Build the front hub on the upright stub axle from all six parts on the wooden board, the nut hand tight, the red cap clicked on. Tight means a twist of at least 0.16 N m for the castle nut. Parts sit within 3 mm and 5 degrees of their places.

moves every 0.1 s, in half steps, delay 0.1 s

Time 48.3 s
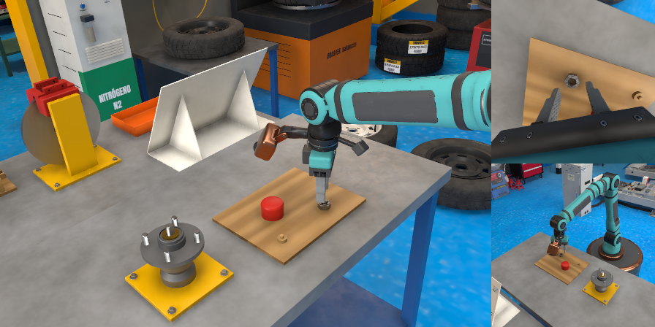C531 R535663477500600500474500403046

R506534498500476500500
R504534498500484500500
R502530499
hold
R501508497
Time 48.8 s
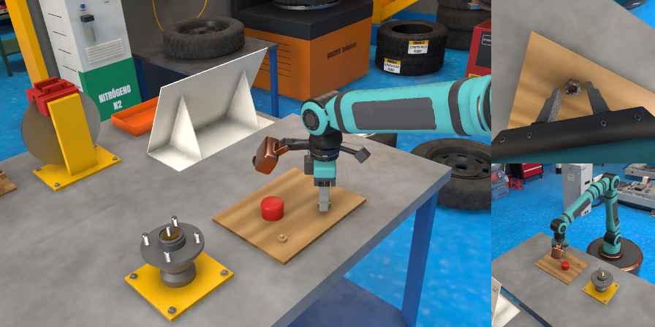C531 R535669477500600500489500401046

hold
hold
hold
R502498499500500500460
R502498499500500500460
R502498499500500500463
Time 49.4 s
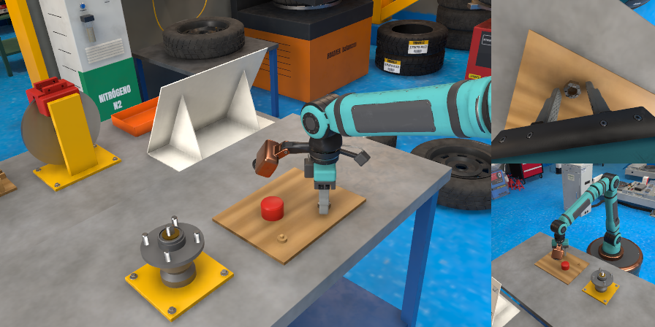C531 R535671477500600500489500401037

hold
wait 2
R499478498500494500500
R493458494500488500500
R473434481501472502500
R447422465501456502500
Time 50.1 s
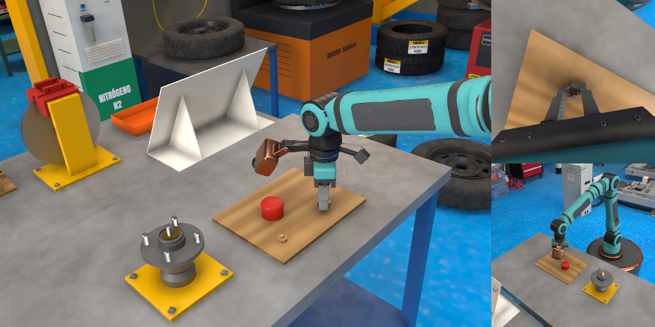C531 R535669477500600500491500400026

R419418449500436500500
R400420435500420500500
R388426427500408500500
R381432421500400500500
R376440417498394501500
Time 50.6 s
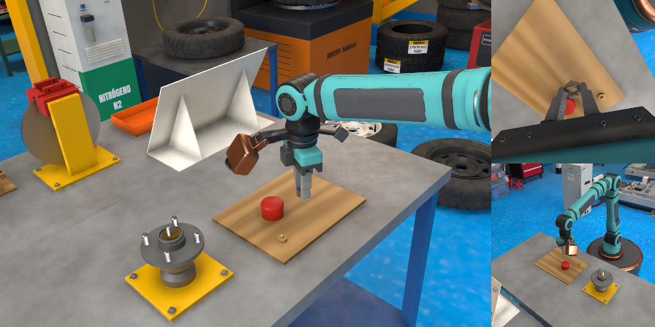C531 R520654467500600500534500406026

R372444414498390501500
R369448411498386501500
R369452411498386501500
R371456410500386500500
R371458412500390500500
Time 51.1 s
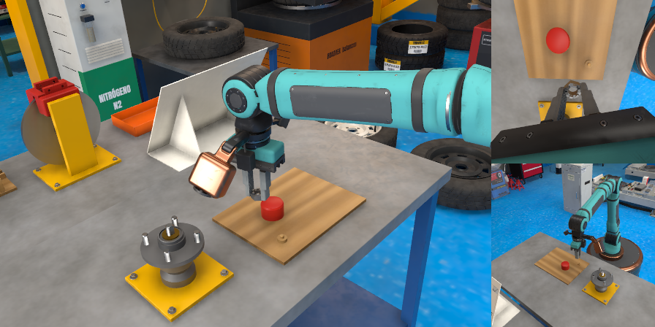C531 R494643450500600500589500455026

R371460412498394501500
R372462414498400501500
R377468420498412501500
R386474427500426500500
R407482441501444502500
